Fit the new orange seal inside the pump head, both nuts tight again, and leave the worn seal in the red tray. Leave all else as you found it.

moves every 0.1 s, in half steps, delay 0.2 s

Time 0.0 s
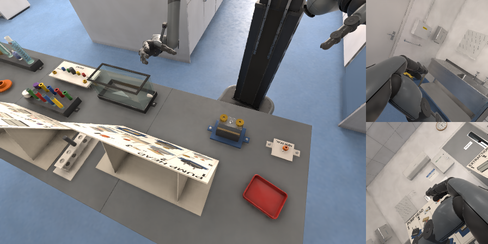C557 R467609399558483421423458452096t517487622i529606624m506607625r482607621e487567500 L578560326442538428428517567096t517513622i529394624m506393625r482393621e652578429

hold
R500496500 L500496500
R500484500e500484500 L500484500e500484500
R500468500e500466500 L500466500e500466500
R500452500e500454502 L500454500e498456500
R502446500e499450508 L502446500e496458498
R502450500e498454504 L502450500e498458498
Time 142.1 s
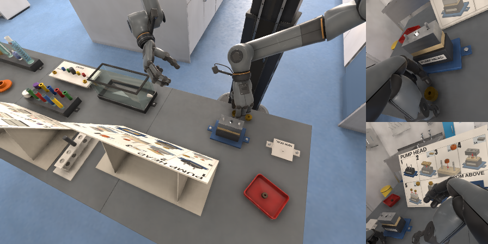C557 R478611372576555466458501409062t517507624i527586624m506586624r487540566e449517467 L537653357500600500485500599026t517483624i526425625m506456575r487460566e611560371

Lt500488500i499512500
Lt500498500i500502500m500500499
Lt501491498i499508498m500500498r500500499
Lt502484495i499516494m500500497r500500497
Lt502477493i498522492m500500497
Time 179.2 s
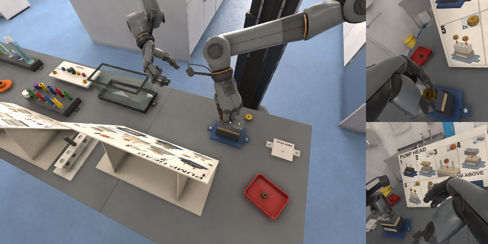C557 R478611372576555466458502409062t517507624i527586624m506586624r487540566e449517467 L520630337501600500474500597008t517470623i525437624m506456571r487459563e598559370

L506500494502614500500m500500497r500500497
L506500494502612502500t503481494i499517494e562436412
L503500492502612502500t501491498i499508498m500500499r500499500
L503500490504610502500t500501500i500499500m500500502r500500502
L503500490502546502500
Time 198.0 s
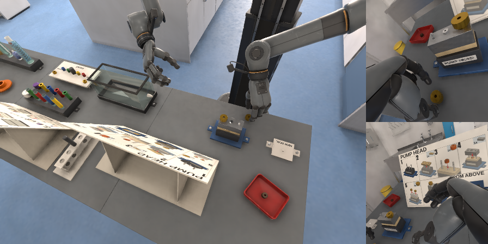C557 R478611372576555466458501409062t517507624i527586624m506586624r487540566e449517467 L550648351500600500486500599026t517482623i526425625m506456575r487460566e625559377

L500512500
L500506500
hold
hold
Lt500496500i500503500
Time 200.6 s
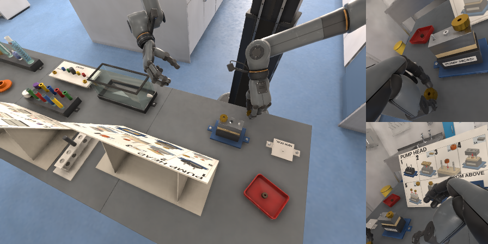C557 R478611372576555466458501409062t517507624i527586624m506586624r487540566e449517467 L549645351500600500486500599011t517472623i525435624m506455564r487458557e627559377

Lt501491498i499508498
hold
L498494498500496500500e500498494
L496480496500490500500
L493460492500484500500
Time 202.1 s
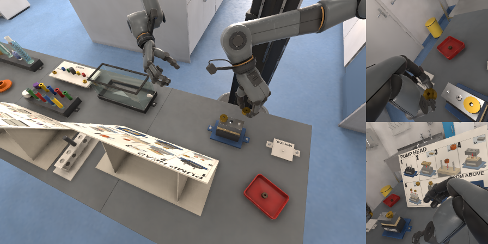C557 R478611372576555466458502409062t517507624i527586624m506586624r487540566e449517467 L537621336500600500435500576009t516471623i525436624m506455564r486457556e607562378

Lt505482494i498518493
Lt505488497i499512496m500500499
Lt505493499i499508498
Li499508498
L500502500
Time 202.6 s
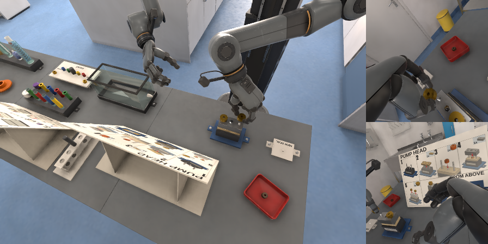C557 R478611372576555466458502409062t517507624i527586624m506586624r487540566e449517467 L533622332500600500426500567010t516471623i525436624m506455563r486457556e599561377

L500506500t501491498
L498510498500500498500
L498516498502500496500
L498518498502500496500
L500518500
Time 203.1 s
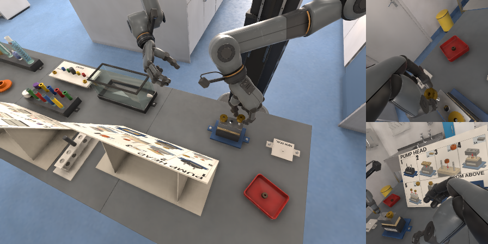C557 R478611372576555466458501409062t517507624i527586624m506586624r487540566e449517467 L533624331501600500426501567011t517472623i525435624m506455563r486457556e597561377

L500514500
L502510500
L500506500
hold
hold
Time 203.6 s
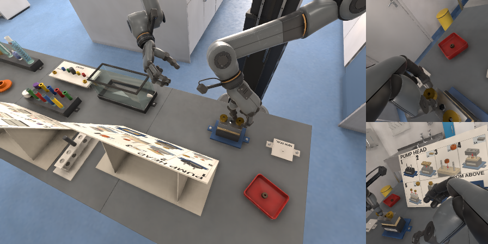C557 R478611372576555466458501409062t517507624i527586624m506586624r487540566e449517467 L533627331502600501426501567011t517472623i525435624m506455563r486457556e596561377

L500502500
L502506500500502500500
L502506504500516500500
L504504504500536502500t502490497i499510497
L506502502502568502500e576500473
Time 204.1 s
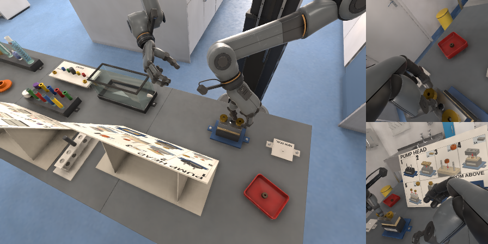C557 R478611372576555466458502409062t517507624i527586624m506586624r487540566e449517467 L533629331503600501426501567010t517472623i525436624m506455563r486457556e596561377

L506502500502596502500t502488497i499513496
L506502498502610502500t502486496i499515495e610476440
L504502498502614502500t502483495i499516494
L504502496504614500500t501481494i498518493e591448422
L504502496504614500500t501485496i499515495
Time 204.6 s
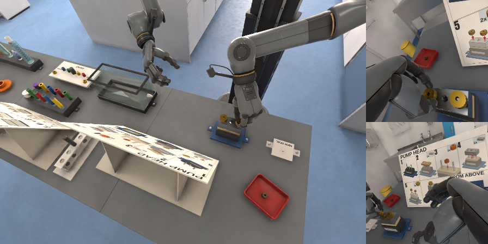C557 R478611372576555466458501409062t517507624i527586624m506586624r487540566e449517467 L533629332502600500485501599010t518471623i525436624m506455563r486457556e616559368

L504502494504612502500t501495499i500505499e558426414
L504500494504602502500t501501500i500499500
L504500494502550502500t501501500i500498500
L504502496500488500500t500501500i500498500
L502500500498436500500t499502500i500498500e485544549
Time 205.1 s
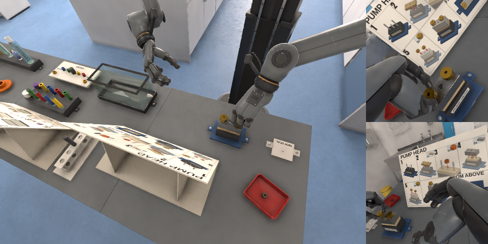C557 R478611372576555466458501409062t517507624i527586624m506586624r487540566e449517467 L533629331502600500579499561012t519473623i525435624m506455563r486457556e633542347

L500498504498404500500t499505500i500495500m500501502r500501502
L498500504498390500500t499508500i501492500m500501506r500501505e439568582
L498500504496386498500t499497500i500501500m500501512r500502510
L498500504496386498500i499506500e403548575
L496500504496386498500i499510500
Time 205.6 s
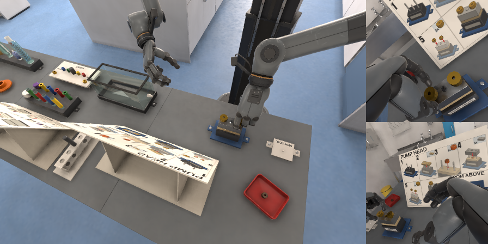C557 R478611372576555466459501409062t517507624i527586624m506586624r487540566e449516467 L534629332501600501519499598022t518480623i526427624m506456567r487458560e622556365

L496498502496386496500t500495500i500503500
L496498504498402496500i500498500e396508537
L498498504500480498500t501497499i500504499
L502500498500564500500t501491497i499515496m500500497r500500498
L506500496502604500500t502483494i498523492r500500497
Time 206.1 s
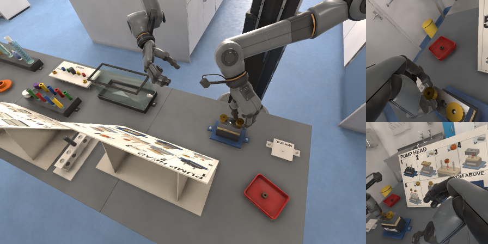C557 R478611372576555466458502409062t517507624i527586624m506586624r487540566e449517467 L532629332501600500433501574011t517472624i525432625m506456575r487459566e601561376

L506500498502612500500t502481494m500500497r500500497e608472436
L504500498502614502500t502478493i498520492m500500497r500500497
L504500498504614502500m500500497r500500497
L504500496504614500500m500500497r500500497e574432415
L504498494504612500500t503484495i499515495
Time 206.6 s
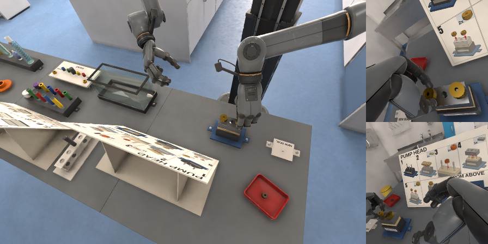C557 R478611372576555466458501409062t517507624i527586624m506586624r487540566e449517467 L533629332502600500512500599009t517471623i525437624m506456571r487459563e622556364

L503498492504612502500t502495499i500505499m500500501r500500501e528418406
L503498492504596502500t501501500i500499500r500500502e506422413
L501498492502520502500t500501500i500499500e503482482
L502500496500438500500t499502500i500499500e502546556
L500500504498396500500t500501500i500499500
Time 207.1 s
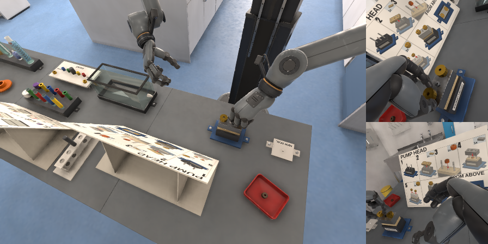C557 R478611372576555466458502409062t517507624i527586624m506586624r487540566e449517467 L534629331503600499591498542012t517473623i525434625m506456570r487459562e633538342

L500498504496386500500t500505500i500495500m500500501r500500501e462578591
L500498504496386500500t501508500i501492500m500500503r500500503
L498500500496386498500t501497500i500499500m500500505r500500504
L496500500496386496500i500499500e401548575
L496500502496386496500t500494500r500500502
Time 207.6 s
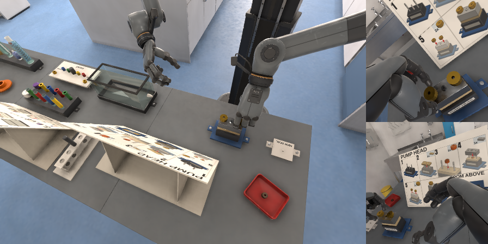C557 R478611373576555466459501409062t517507624i527586624m506586624r487540566e449517467 L534629332501600501530499595020t516478623i526429625m506456571r487459563e627553361

L496498504496386498500t500496500
L496498504496400498500t501498500i500503500e396506539
L498498502498478498500t501492498i499510498m500500498r500500498
L500498498500562498500t502484495i499518495m500500497r500500497
L506502496502604500500t502480493i498521493m500500497r500500497e605488451
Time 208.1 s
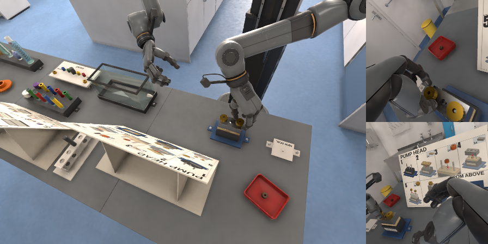C557 R478611372576555466458501409062t517507624i527586624m506586624r487540566e449517467 L533629332501600500435500576014t517472623i526429625m506456575r487460567e600561377

L508500497502612502500m500500497r500500497
L506500496502612502500t502479493m500500497r500500497e603458429
L504500494504612500500m500500497r500500497
L503500492504614500500m500500497r500500497e574434415
L503500492504614502500t502484495i499513496e554426408
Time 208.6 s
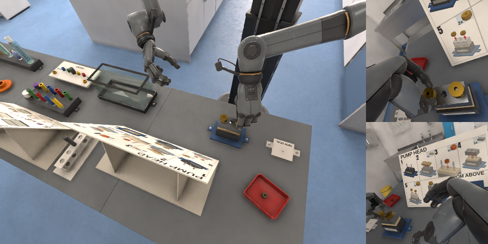C557 R478611372576555466458501409062t517507624i527586624m506586624r487540566e449516467 L533629332502600500522500598008t517469623i525435624m506456570r487459562e626553361

L503500490504612502500t501494499i500504499m500500501r500500501e529418404
L501500490502596502500t501500500i500499500m500500502r500500502e504424414
L501500492500520502500t500501500i500499500
L502500494500436500500t499501500i500498500
L500498502500396500500t499501500i500498500e486576591
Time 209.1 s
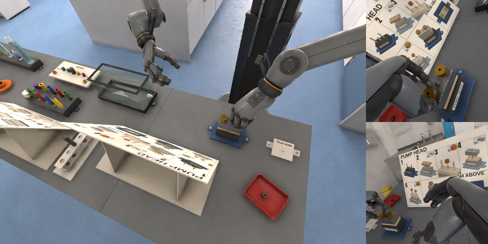C557 R478611372576555466458501409062t517507624i527586624m506586624r487540566e449517467 L534629332502600499591498541011t517472623i525433624m506456569r487459561e634538343

L500498504496386500500t500506500i500494500m500500501r500500501
L498498502496384500500t501511500i501492501m500500503r500500503e436570589
L496500502496386498500t501497500i500500501m500500505r500500505
L496500500496386498500t500494500i499509500
L496500502496386498500t500494500i499511500m500500502e390534564
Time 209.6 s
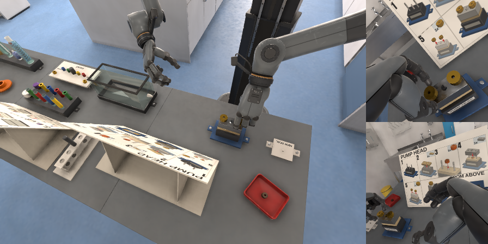C557 R478611373576555466459501409062t517507624i527586624m506586624r487540566e449516467 L534629332501600501519499598022t517480623i526426625m506456572r487460563e622557366

L496498504496386496500t500496500i500505500
L496496502496402496500t501500500i500501500
L498498504500478498500t501491498i499508497m500500499r500500499
L500500500502562500500t502483495i499518494m500500497r500500497e562496474
L504500498502604500500t502479493i498524491
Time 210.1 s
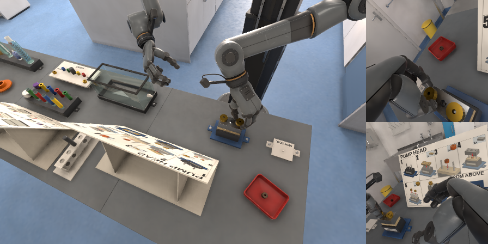C557 R478611372576555466458502409062t517507624i527586624m506586624r487540566e449517467 L533629332501600500435501576012t517473624i525433625m506456575r487459566e600561378

L506500498502612502500m500500497r500500497
L506500498502612502500t502478493m500500497r500500497e603462429
L504500496502612502500m500500497r500500497
L504500494504612500500m500500497r500500497
L504498494504612500500t503483495i499516495e554426408
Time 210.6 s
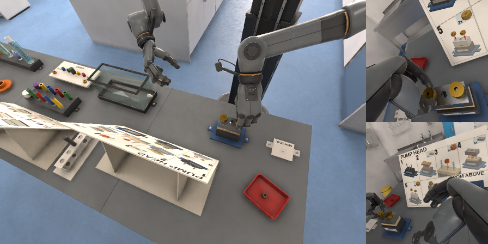C557 R478611372576555466458501409062t517507624i527586624m506586624r487540566e449517467 L533629332502600500512500599008t517470623i525436625m506456571r487459562e622557366

L503500492504612502500t501494499i499505499m500500501r500500501
L501500490504604502500t501501500i500499500e503414402
L501498490502564502500t500502500i500499500
L501498490502524502500t500502500i500499500
Lt499502500i500499500
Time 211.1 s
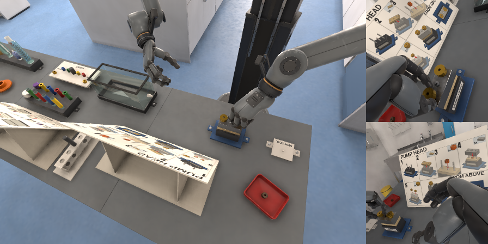C557 R478611372576555466458501409062t517507624i527586624m506586624r487540566e449516467 L534630332502600499593498536011t517472623i525434625m506456569r487459561e633536340

Lt500506500i501496500m500500501r500500501
Lt500509500i501491499m500500503r500500503
Lm500500504r500500504
L498500498i500496500r500500504
L496500498m500500502
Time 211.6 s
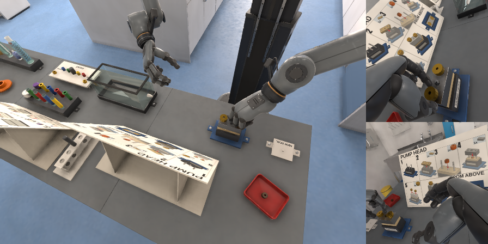C557 R478611372576555466459501409062t517507624i527586624m506586624r487540566e449517467 L534629331502600500595498531022t516480623i526427625m506456572r487459563e633535339

hold
Li500501500m500500501
hold
hold
L500502502500454500500
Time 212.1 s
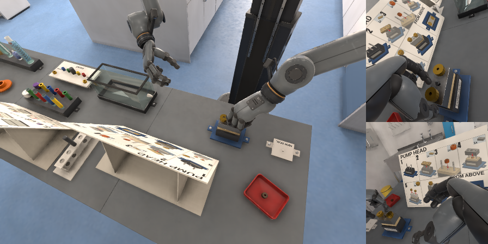C557 R478611372576555466458501409062t517507624i527586624m506586624r487540566e449517467 L533629331502600500595498531026t516482623i526425625m506456574r487459566e633535339

L502502504498408498500e508578590
L505502508496388498500
L502498506494386498500e461576597
L502500504496386498500
L498500500496386498500t501497500i500502500
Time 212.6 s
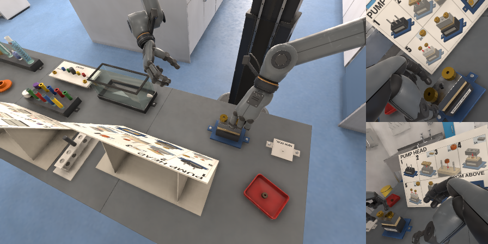C557 R478611372576555466458501409062t517507624i527586624m506586624r487540566e449517467 L534630332502600501557498582026t516483623i526425625m506456575r487459566e633547353

L498502502496386498500t500492500i499508500e403546573
L498500504496386498500t500488500i499511500
L498498504496388496500t500499500i500502500
L498498504498402496500t501491498i499508498m500500499r500500499
L498498502498480498500t502483495i499516494m500500497r500500497e474500504
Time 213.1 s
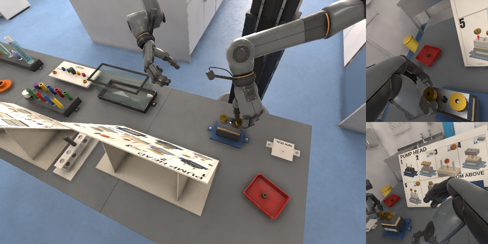C557 R478611372576555466458502409062t517507624i527586624m506586624r487540566e449517467 L533630332501600501458500591013t517474624i525433625m506456575r487459566e611561374

L502500500500562498500t502477493i498523492
L506500498502604500500t502482494i498522492m500500497r500500497
L508500497502612502500t503481494m500500497r500500497e612476440
L506500498502612502500m500500497e605460427
L506502496502612500500m500500497r500500497
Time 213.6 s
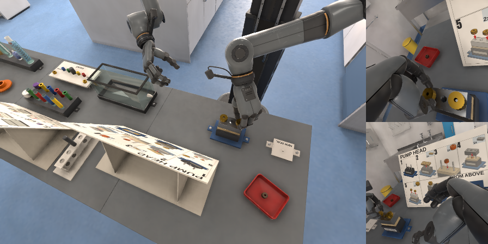C557 R478611372576555466458502409062t517507624i527586624m506586624r487540566e449517467 L533630332502600500481500598008t516470623i525436624m506456571r487459563e611561374

L504502494502614500500m500500497e576438415
L504500494504614500500t503484495i499514495
L503500492504614502500t501495499i499505499m500500501r500500501e531418400
L503502492504598502500t500501500i500499500m500500502
L503500492502520502500t500501500i500499500
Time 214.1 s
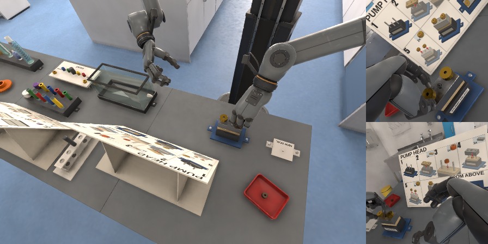C557 R478611373576555466458501409062t517507624i527586624m506586624r487540566e449517467 L533630332502600499582498558009t516471623i525436624m506456567r487459559e634543348

L502500496500436500500t500501500i500499500e502548560
L502500504498394500500t500501500i500498500
L502498504496386500500t501506500i501494500m500500501r500500501e460576597
L500498504496386498500t501510500i501491500m500500504r500500504
L498500502496386498500t501497500i500498500m500500506r500500506
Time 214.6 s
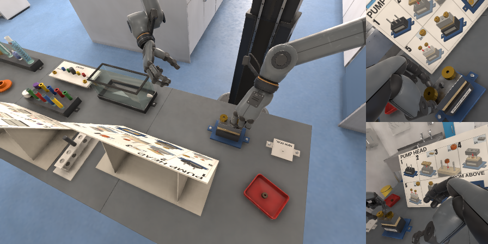C557 R478611372576555466459501409062t517507624i527586624m506586624r487540566e449517466 L534630331502600501557498582014t516474623i525432625m506456569r487459561e633548354

L498500500496386498500t501494500i500499500e401544573
L498500502496386498500t500494500i500499500
L496498502496386498500t500496500
L496498504498402496500t500499500i500501500
L498498504500480496500t501492498i499509498m500501498r500500498e474500502
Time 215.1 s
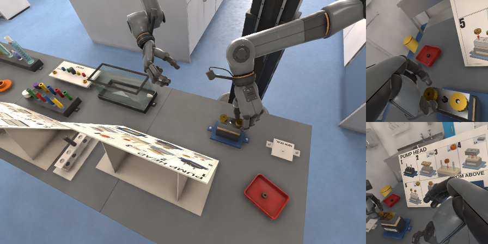C557 R478611372576555466458502409062t517507624i527586624m506586624r487540566e449517467 L533630332501600501458500591017t517474623i526427625m506456575r487459567e611561375

L502500500500562498500t502485496i499517496m500500497r500500497
L508502495502602500500t502480493i498521494m500500497r500500497
L508500495502612502500t502482494i499516495m500500497r500500497e612476442
L506500496502614502500t502480493i499516495m500500497r500500497e607462428
L506502494502612500500m500500497r500500497
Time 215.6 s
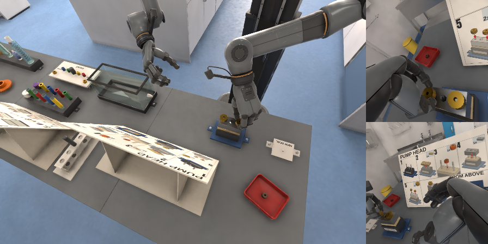C557 R478611372576555466458501409062t517507624i527586624m506586624r487540566e449517467 L533630332502600500491500600008t517470622i525435623m506456571r487459563e616560372

L503502492504612500500m500500497r500500497e578438414
L503502490504612502500t502485496i499512497e558426404
L503502490504612502500t501495499i500504499m500500501r500500501e533418397
L501500490504598502500t501500500i500499500r500500502
L501502492502520502500t500501500i500499500
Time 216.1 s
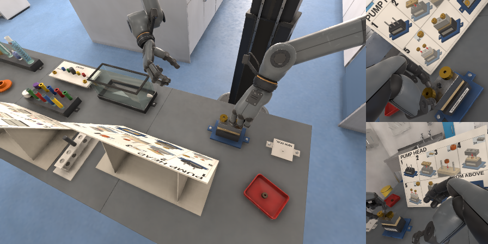C557 R478611373576555466459501409062t517507624i527586624m506586624r487540566e449517467 L533630332502600499581498558008t517470623i525435624m506456568r487459560e634543349

L502502494500436500500t499501500i500498500e500548562
L500500502498396500500t499500499i500498500
L500496504496388500500t500506499i500494500m500500501r500500501e458574597
L500498504496386500500t501510500i501493501m500500503r500500503
L498500500496384498500t500500501i500500501m500500506r500501505e413556582
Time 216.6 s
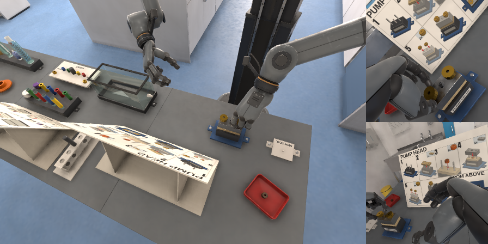C557 R478611372576555466459501409062t517507624i527586624m506586624r487540566e449517466 L534630332502600501549499587015t516474622i526430624m506456569r487459561e631552360

L496500500496384498500t500497501i499508501
L496498500496386496500i499511500
L496498504498386496500t500495500i499505500
L496498506498402498500i500503500e394502531
L500500504498478498500t500496500i500500499
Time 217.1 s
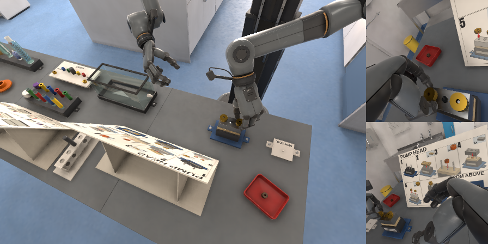C557 R478611372576555466458502409062t517507624i527586624m506586624r487540566e449517467 L533630331501600501458500591014t517475624i525435625m506456575r487460566e611561376

L504500500500562498500t500501500i500503499
L506500498502604500500t501493498i499511497m500500498r500499499e607492459
R506498500 L506500500502612502500t502485496i499518495m500500497r500500497
L504502498504612502500t502476492i498522492m500500497e606464433
L504502498504612500500m500500497r500500497
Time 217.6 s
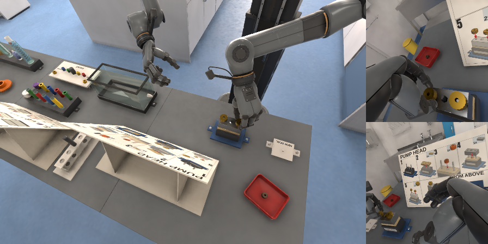C557 R478611372576555466458501409062t517507624i527586624m506586624r487540566e449516467 L533630331502600500481501598011t517473623i525436625m506456574r487460566e611561376

L504500496504612502500i498522491m500500497r500500497e580440412
L504500494504612502500t502483495i499517494r500500498
L504500494504612502500t502494499i500506499m500500501r500500501e531420396
L503500492504598502500t501501500i500499500m500500502r500500502
L503500492502520502500t501502500i500499500
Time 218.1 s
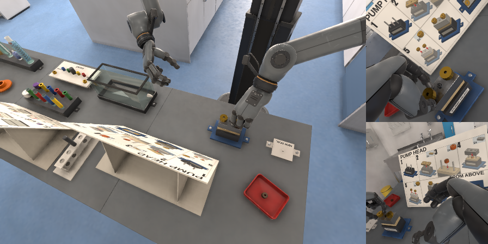C557 R478611372576555466458501409062t517507624i527586624m506586624r487540566e449517467 L533630332502600499582498558009t515471623i525436625m506456570r487460562e634544350

L502502496500436500500t500502500i500499500e500548564
L502500504498394500500t500502500i500499500
L502498504496386500500t501505500i501495500m500500501r500500501e457574599
L500498504496386498500t500508500i501490499m500500502r500500502
L496500500496386498500t500496500i500501499m500500503r500500503
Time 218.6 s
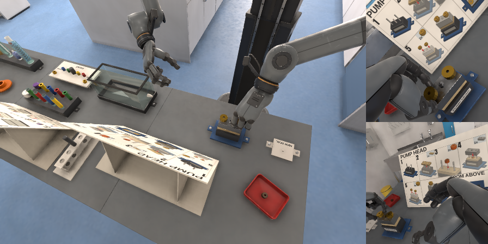C557 R478611372576555466459501409062t517507624i527586624m506586624r487540566e449517466 L534630332501600501549499587016t517476623i525431625m506456572r487460563e631552361

L496500500496386498500t500494500i500501500e397542573
L496500502496386498500i500499500
L496498504496386498500t500496500
L496496504498400496500t501498500i500504500
L498498502500478498500t501491498i499512498m500500498r500500498e472500500
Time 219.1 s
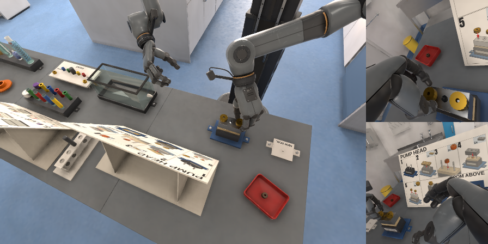C557 R478611372576555466458502409062t517507624i527586624m506586624r487540566e449517466 L533630332501600500459500591016t516474624i526428625m506456575r487460566e611561377

L500500498500562500500t502484495i499519495m500500497r500500497
L508502495502604500500t502479493i498522493m500500497r500500497
L508500495502612500500m500500497r500500497e612480444
L508500495502612502500t502479493m500500497r500500497e607466430
L506502494502612502500m500500497r500500497e597452421
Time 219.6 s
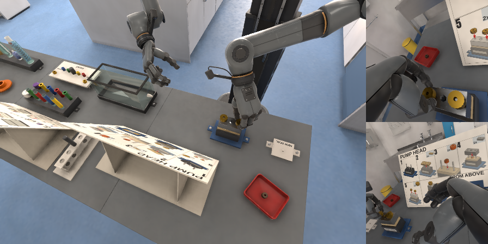C557 R478611372576555466458502409062t517507624i527586624m506586624r487540566e449517467 L533630332502600500481500598008t517470623i525435624m506456572r487460563e611561377

L506502494504612500500m500500497r500500497
R502500498 L505500492504612500500t502484495i499513496e558430404
L503502490504612502500t501495499i499505499m500500501r500500501e533420393
L501502490504606502500t501501500i500499500m500500502r500500502e507416391
L501500490502566502500t500501500i500499500e495442428
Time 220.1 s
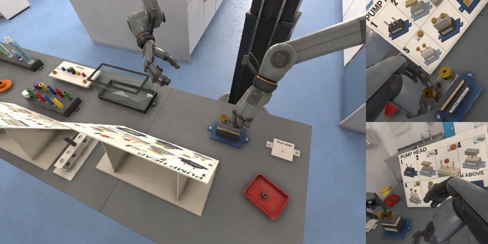C557 R478611372576555466458501409062t517507624i527586624m506586624r487540566e449517467 L533630332502600500582498558008t516470623i525435624m506456568r487460559e634544350

L501500490t500502500i500499500
Li500499500
L500498498502500500500t500507500i501495500m500500501r500500501
R500498502 Lt500511500i501491500m500500503r500500503
Lt500509500m500500504r500500504
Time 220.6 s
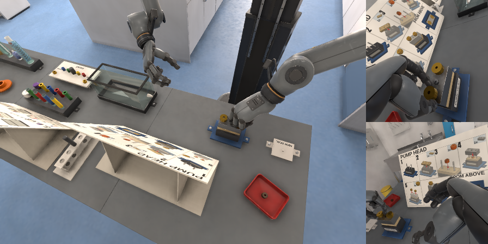C557 R478611372576555466459501409062t517507624i527586624m506586624r487540566e449517467 L534630331502600500595498532015t517474623i526431625m506456570r487460561e634537341

Lt500504500i500497500m500500504r500500504
L496500500500490500500
L496500502498450500500i500501500
L498500504498410500500r500500501
L502498506496390498500e481582610
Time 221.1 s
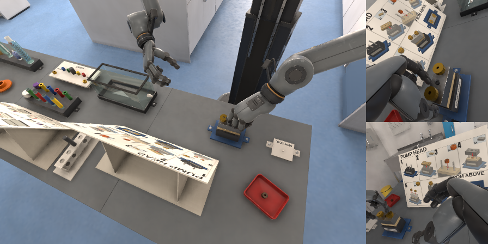C557 R478611372576555466458502409062t517507624i527586624m506586624r487540566e449517467 L533630330502600500592498538026t517483623i526424625m506456574r487460566e633537342

L502498504496386498500
L500500502496386498500e430562593
L500502502496386498500t500497500i500503500
R500502498 L498500504494388496500t500491500i499508500
L498500506496388496500t500489500i499511500e389522542
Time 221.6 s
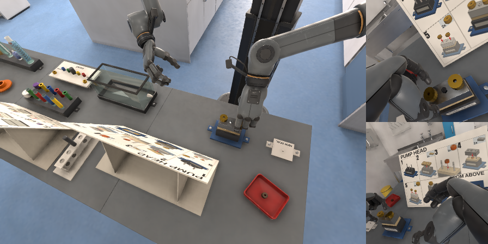C557 R478611372576555466458501409062t517507624i527586624m506586624r487540566e449516467 L533630331501600501506499600025t517482623i526425625m506456575r487460567e621559372

L496496504496386498500t500499500i500503500e385506520
L496496502496408498500t501494499i500506499m500500499r500500499
L498500502500488498500t501486497i499513496m500500497r500500497
L502502500502570498500t502478493i498521492
L506500500502606500500m500500497r500500497
